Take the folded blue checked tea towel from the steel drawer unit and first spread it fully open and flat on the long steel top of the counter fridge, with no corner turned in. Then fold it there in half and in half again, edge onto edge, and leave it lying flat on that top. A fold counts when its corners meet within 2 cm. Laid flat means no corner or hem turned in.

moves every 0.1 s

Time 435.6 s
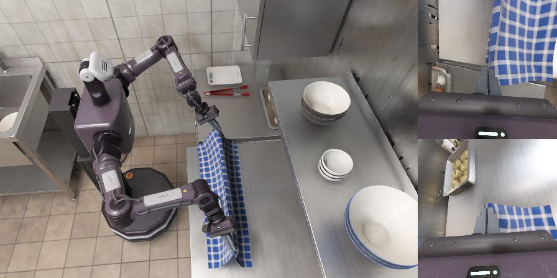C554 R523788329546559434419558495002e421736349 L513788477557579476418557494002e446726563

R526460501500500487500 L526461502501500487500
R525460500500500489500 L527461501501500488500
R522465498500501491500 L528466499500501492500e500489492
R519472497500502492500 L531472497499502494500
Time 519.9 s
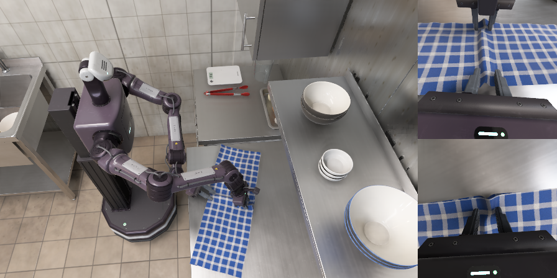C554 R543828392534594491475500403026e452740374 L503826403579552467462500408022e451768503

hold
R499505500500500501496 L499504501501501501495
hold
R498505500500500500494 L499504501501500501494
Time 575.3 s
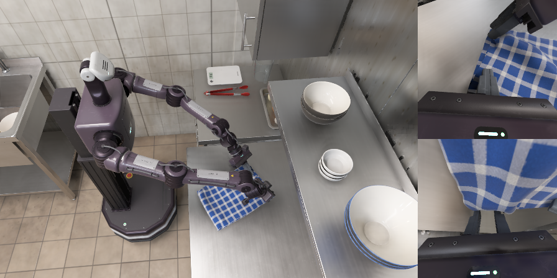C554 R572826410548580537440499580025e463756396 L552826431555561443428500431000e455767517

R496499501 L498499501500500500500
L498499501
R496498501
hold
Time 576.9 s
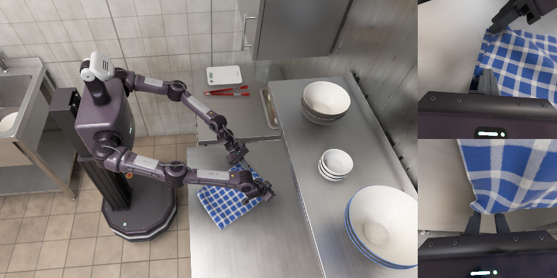C554 R572826410548580537440499580025e463756396 L549826436555561443428500431000e456769528

hold
hold
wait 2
R497492503
R498484504
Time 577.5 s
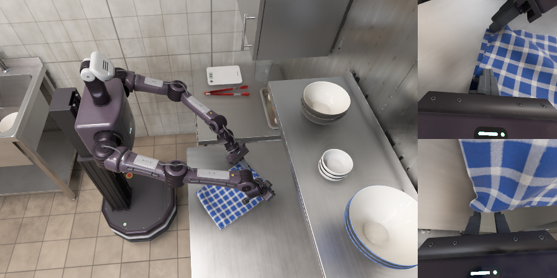C554 R572824410548580537440499580025e463756397 L549826436555561443428500431000e456769527

R497477504
R494475502
R489476503
R484478506
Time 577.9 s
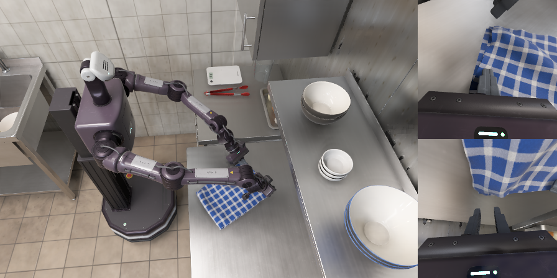C554 R571814411548580536440500580025e461751391 L549826436555561443428500431000e456769527

R478481509
R476484511
R484491509500500500500
R494497505
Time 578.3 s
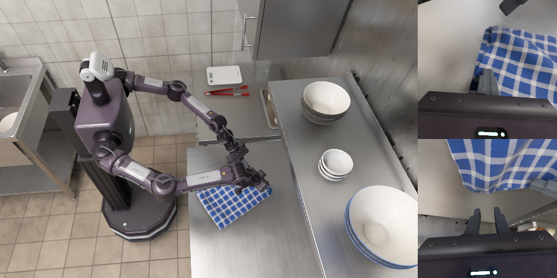C554 R563809414549580536441500581025e455750378 L548826436555561443428500431000e456769527

hold
hold
R508508503
R518518505500500501500
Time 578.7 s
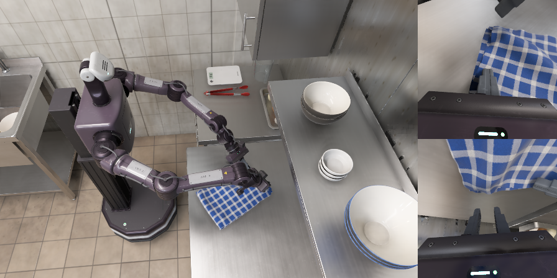C554 R566812415548580536441499580025e456750380 L548826436555561443428500431000e456769527

R517522507500499501500
R512520506499499499500 L499500502
R505519502
R499518500
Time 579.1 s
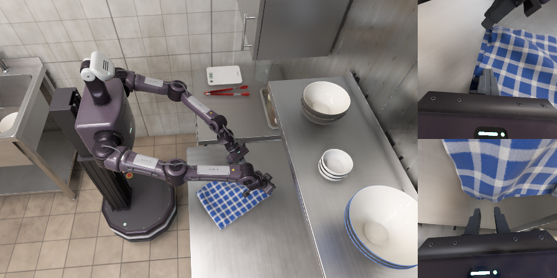C554 R572821416548580536440500580025e463754397 L549826436555561443428500431000e456769527

R497511500
hold
hold
hold
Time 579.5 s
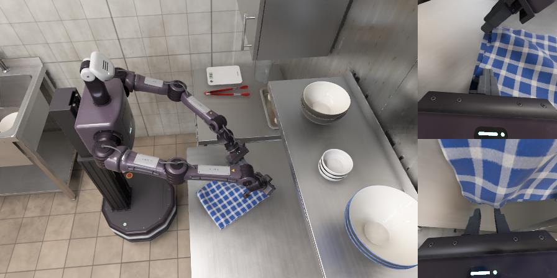C554 R573823416548580536440500580025e464755399 L549826436555561443428500431000e456769528

R495499501
R495499501
R494501501
R492503500
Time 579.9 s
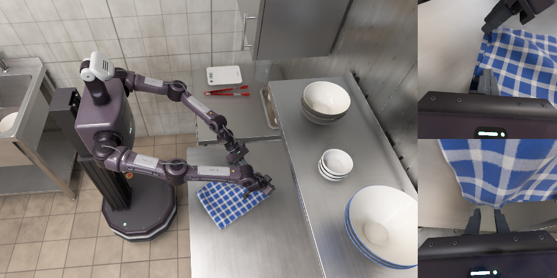C554 R572824416548580536440500580025e463755398 L549826436555561443428500431000e456769527

R492505500
R493505499
R495504501
R496503501
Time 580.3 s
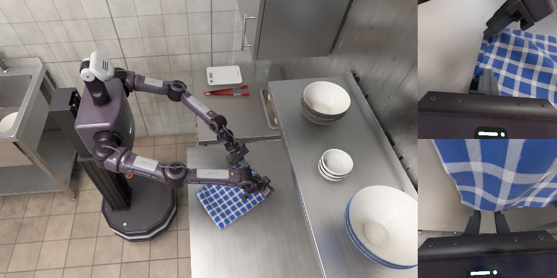C554 R571826416548580536440500580025e462757396 L549826436555561443428500431000e456769528

R496502501
R497500500
R498501499
R498501498
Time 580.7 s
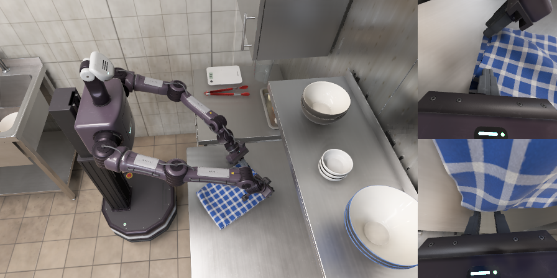C554 R572827415548580537439500580025e463757399 L548826436555561443428500431000e456769527

R497501498
R497502499
hold
hold
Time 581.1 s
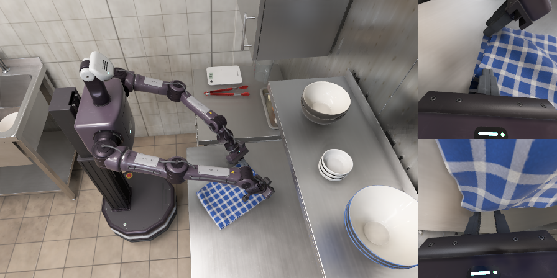C554 R572827415548580537440500580025e464757401 L548826436555561443428500431000e456769527

hold
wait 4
R495503500e499502498
R495504500e499502497
L498499503
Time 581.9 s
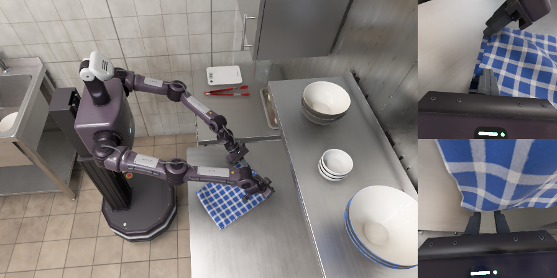C554 R572827415548580537440500580025e463757399 L548826436555561443428500431000e456769527

L497500505
L497500506
L497499506
L496500506
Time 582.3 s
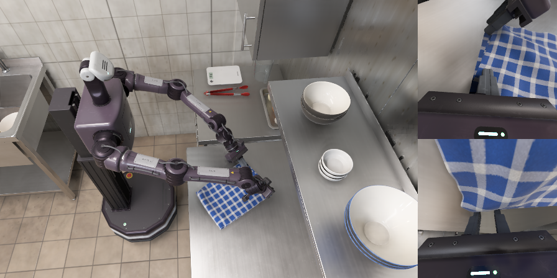C554 R572827415548580537440500580025e463757399 L547826439555561443428500431000e455769530

L496500505
L498499503
hold
L499500501
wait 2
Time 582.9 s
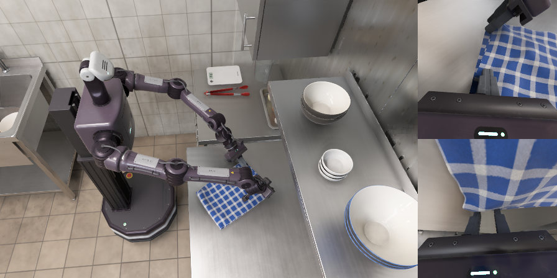C554 R572827415548579537440500580025e463757399 L547826440555561443428500431000e455769532

hold
L498500503
L497500505
L497500506
L497500506
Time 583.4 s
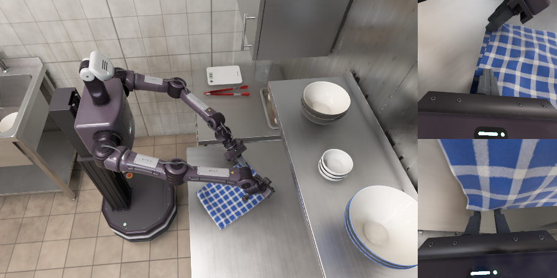C554 R572827415548579537440500580025e463757399 L546826441555561443428500431000e455769534

L497500506
L497500506
L498500504
hold
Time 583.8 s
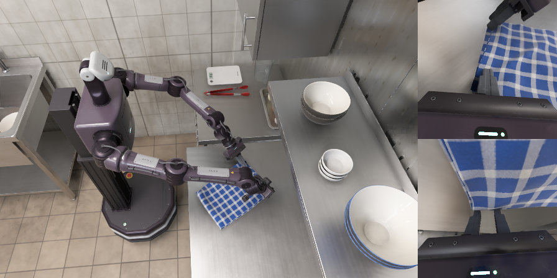C554 R572827415548579537440500580025e463757399 L545826443555561443428500431000e455770536

hold
R496496501 L499492501
R496487501 L498483503
R495476501 L496476505
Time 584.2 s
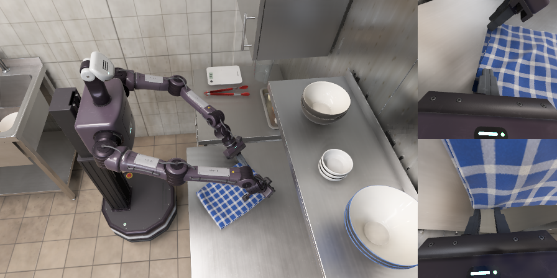C554 R573825415548580536440500580025e463756398 L545823443554561443428500431000e455768538

R492470502 L493472509500500500500
R486471504 L488474515
R480475507 L486477522
R477477509 L485480526
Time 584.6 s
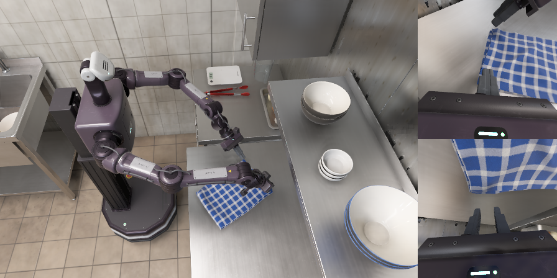C554 R568813416548580536440500580025e459751386 L541812449555561443428500431000e454764548

R477480510 L485483527
R485488507 L490489518
hold
R499500501 L500500500
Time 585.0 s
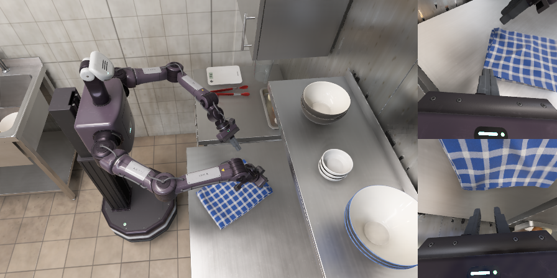C554 R562807418548580536440500580025e455750378 L537807457555561443428500431000e452762556

hold
hold
hold
R497498502
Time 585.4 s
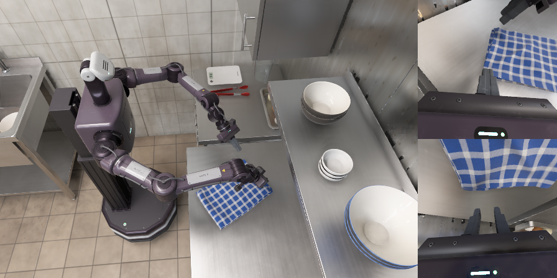C554 R563808418548580536440500580025e455750378 L537807457554561443428500431000e452762556

R497498502
hold
hold
R492491481499502500505 L493492508500500500510
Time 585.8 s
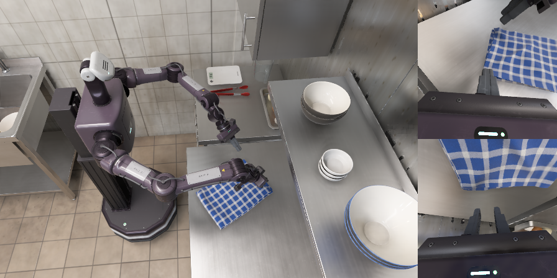C554 R562807418548580536440500580025e455750378 L537807457554562443428499431000e452762556

R485482461499505500509 L488485516500500500518
R481478454499506501500 L485481518
R481480455499505501513 L485482517500500500526
R483482456499505501500e485489484 L486484517500500501500
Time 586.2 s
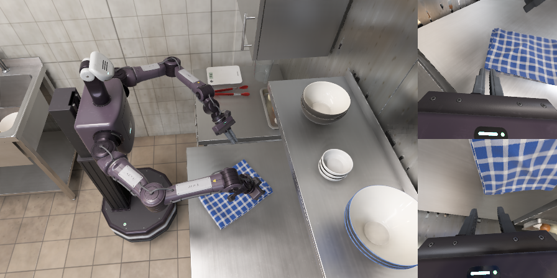C554 R556799399550581531446501584038e447747367 L532800464555561443428500431007e448759564

R483484456499506501500 L487485517500500501525
R482484455498506501500 L486485517501500502500
R481486454498506501504 L485486516502500502503
R480489454498507501500 L485487514502500502500
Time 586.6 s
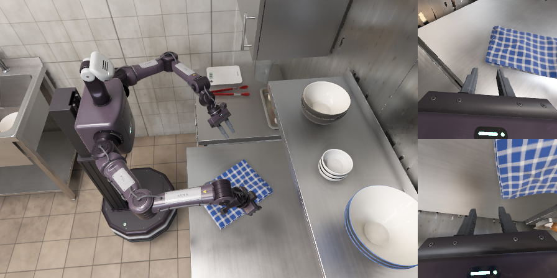C554 R547792376552582524456502590042e438744359 L525793472553564444428499430035e445756571

R479491455498507501500 L485488514502500503504
R479492455498507501500 L484489514503499504500
R479492454498508501504 L484489514503498504503
R478493454499509501500 L485490514504498504500
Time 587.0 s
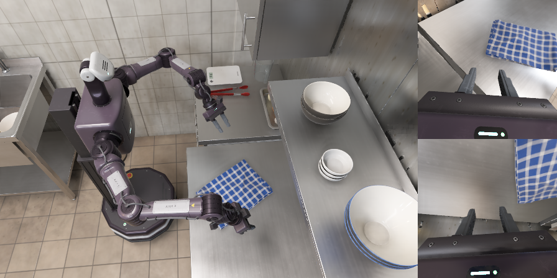C554 R538789355553584515467504594046e430743353 L518789478550569448430498429042e442752575

R478494454500508501500 L485490514504498504504
R478493454501508501500 L484490513504498503500
R478493455501508501504 L484489514504497503503
R478493455501508501500e495495498 L484489514504497503500
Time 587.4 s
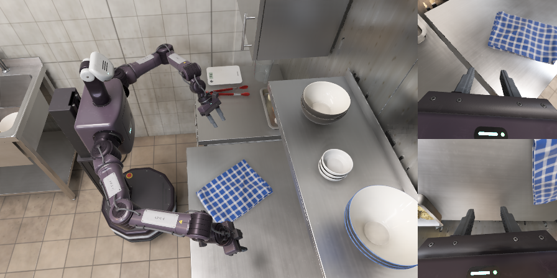C554 R529787334553584510478502598050e423743349 L512784483549575455433499426049e441748577

R480493458502508501500e501492501 L486490513504497503500
R487496475 L491495508
hold
hold
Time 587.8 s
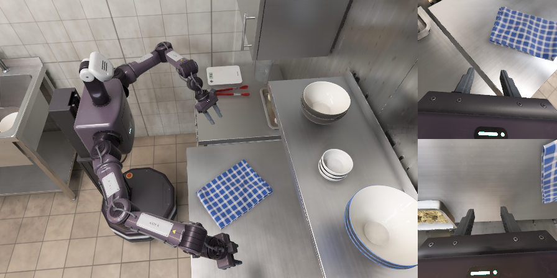C554 R525786324553584509484500599050e422741349 L509782486548577458434500425049e440746578

R500499502
R498499501500501500500 L498499501
hold
hold
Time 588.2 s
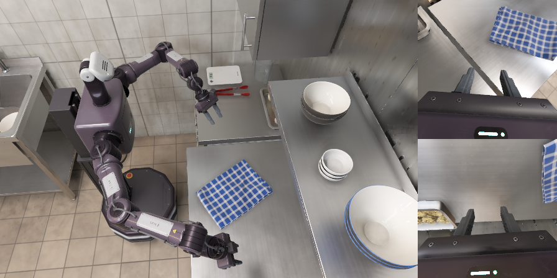C554 R524786324553585508485500599050e422741349 L509782486548577458434500425049e440745578

hold
hold
R500499502 L500500501
R501499502
hold
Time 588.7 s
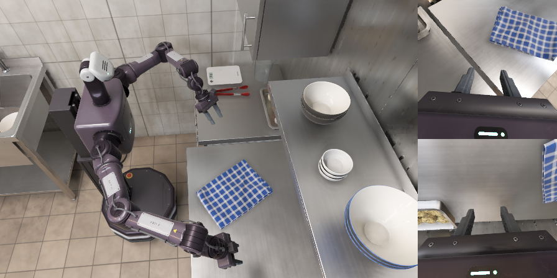C554 R525786324553585508485500599050e423741349 L509782486548577458434500425049e440745578

L499500501
hold
hold
L491506481500502498494
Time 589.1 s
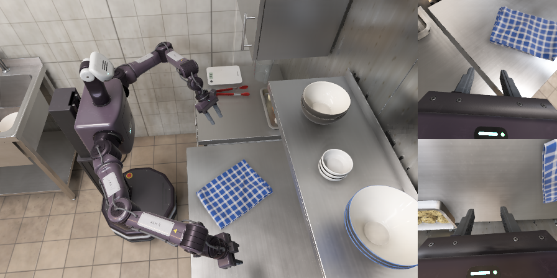C554 R525786324553585508485500599050e423741349 L509783485548577458434500425049e440746578

L483513462499503497488
L480516454498504496500
L480515455498504496482
L480515457497503496500
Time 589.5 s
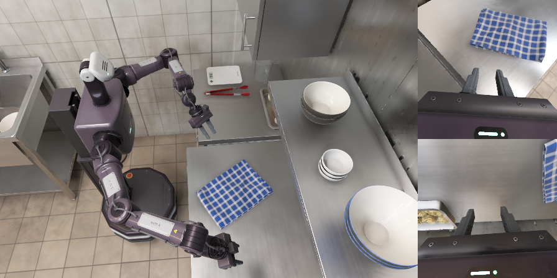C554 R525786324553585508485500599050e423741349 L501790465550573453430502429031e446749570

R498498502 L480515457496503496492
L480516456496503497500
L482516456496503497494
L484517456495504498500
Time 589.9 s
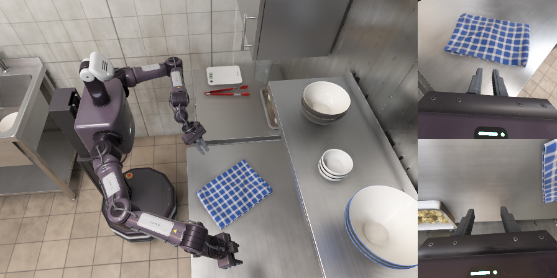C554 R525786324553585508485500599050e423741349 L493798444551568447427501432018e452755558

L486518457494504498494
L490519457495503498500e507516471
L493520457495502498495e506513469
L494522457495502498500
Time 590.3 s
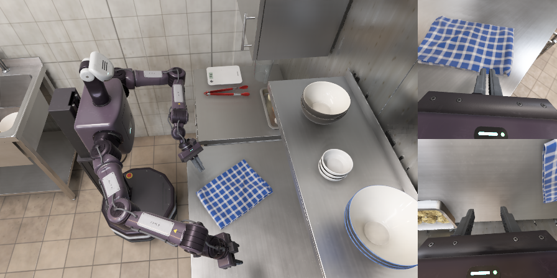C554 R525786324553585508485500599050e423741349 L489807424550562440424498435005e455762545

L496523458496502497495
L498522461497502496500
L498522467498501496500
L498521480498501497500
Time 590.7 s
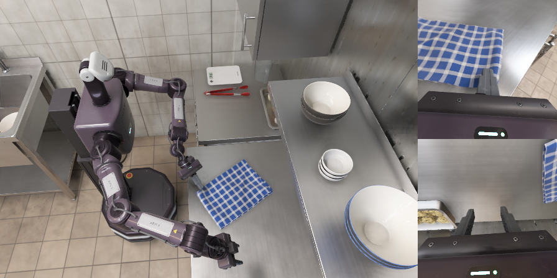C554 R525786324553585508485500599050e422741349 L488816409551558437422500437000e456768531

L497519492
L498515499
L497512500
L497510499
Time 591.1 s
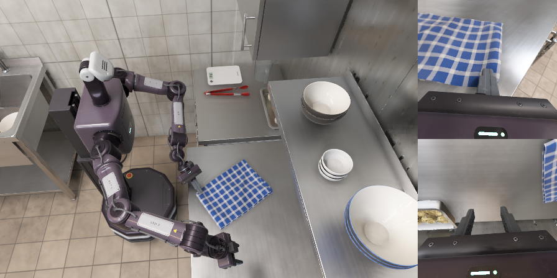C554 R525786324553585508485500599050e422741349 L487824406552557436422500437000e455771529

L497509499
L498505500
hold
hold
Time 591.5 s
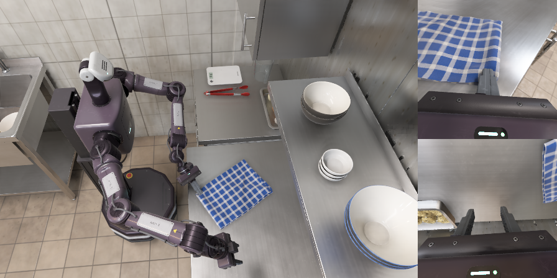C554 R525786324553585508485500599050e423741349 L487826406552556435422500437000e455771528

L499492501
L499481502
L499474507501500501500
L498474514501499502513
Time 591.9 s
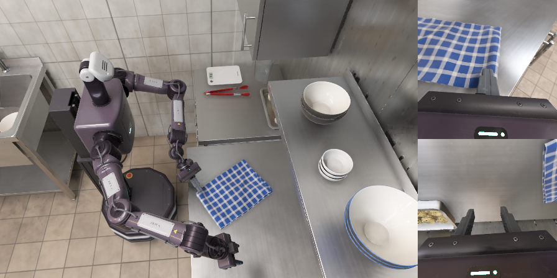C554 R525786324553585508485500599050e423741349 L487818407551558436422499437000e455769530

L497474523501499502500
L497474532502499503523
L497474539503499503500
L497475541504498503520
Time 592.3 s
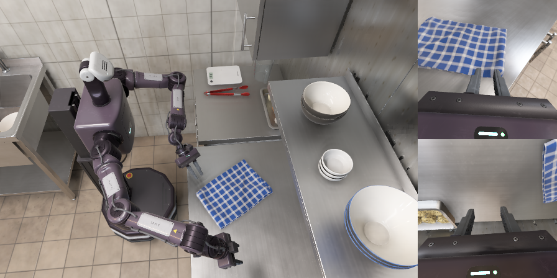C554 R525786324553585508485500599050e423741349 L486807422550562439423498436030e455765541

L498475542504498503500
L499476543503498502506
L500477544503499502500
L501479544503499503506
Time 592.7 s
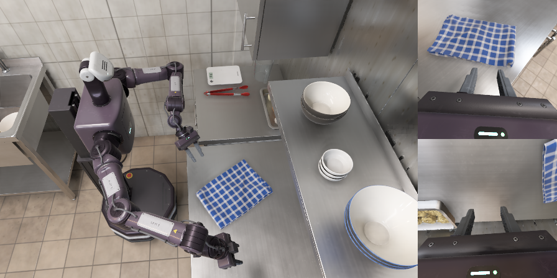C554 R525786324553585508485500599050e423741349 L486796441549566443425499434044e453759554

L502479544503499502500
L502479544503500502506
L503479545503500502500
L503481542504499502500
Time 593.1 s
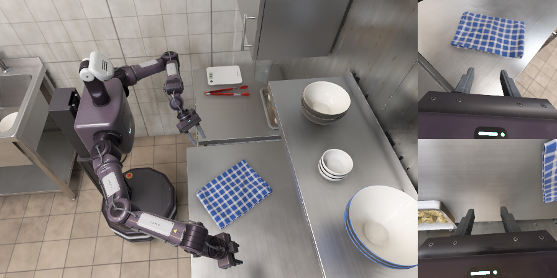C554 R525786324553585508485500599050e423741349 L487787461548570447426500433050e447754569

L501488526
L499496508
hold
hold
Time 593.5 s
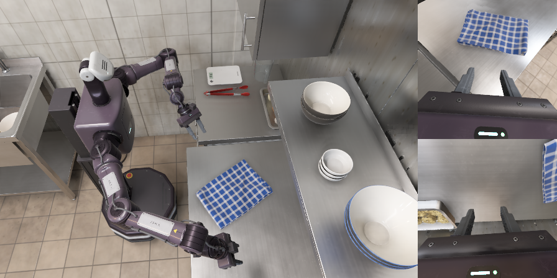C554 R525786324553585508485500599050e423741349 L488786464547571448426500433050e444751572

hold
hold
hold
L499499501
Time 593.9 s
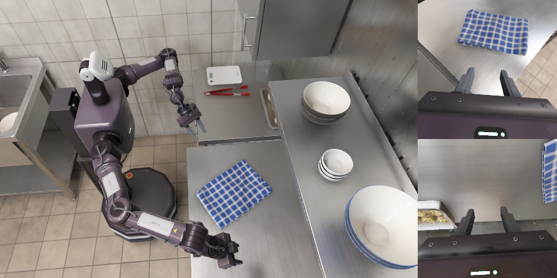C554 R525786324553585508485500599050e423741349 L488786465547571448426500433050e444751572

hold
hold
hold
hold
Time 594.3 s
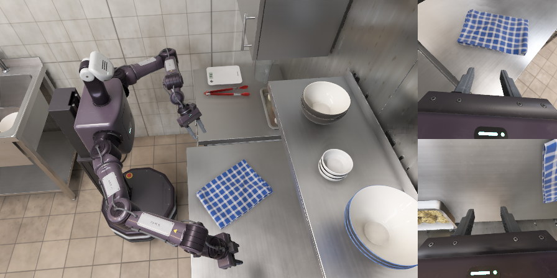C554 R525786324553585508485500599050e423741349 L488785465547571448426500433050e444751572

hold
